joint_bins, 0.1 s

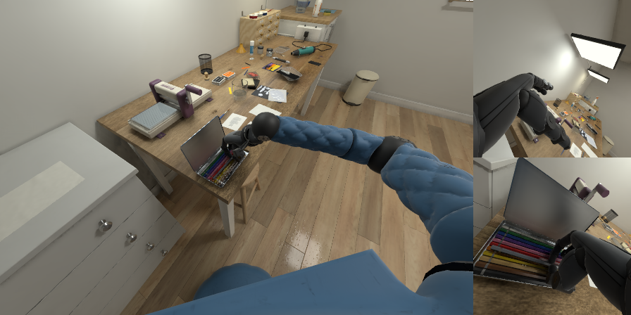R joints 71 37 -71 111 45 -68 45, 550 -84 10, -4 5 -100, 89 46 -2, 0, tips 17 36 108, 24 52 109, 6 45 64, -14 43 57. L joints 32 36 34 133 75 -75 65, 493 321 355, 44 -87 -24, -89 -38 -25, 96, tips 17 13 122, 29 -106 124, 6 -107 125, -18 -107 121. Torso joints 229. Camera 185 -16 464, 62 -14 -78, -22 -98 0

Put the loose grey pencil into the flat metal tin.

128 128 128 128 128 128 128 2 128 128 128 128 128 128 128 128 128 128 128 128 128 128 128 128 128 128 128 255 128 128 128 128 128 128 128 128 128 128 128 128 128
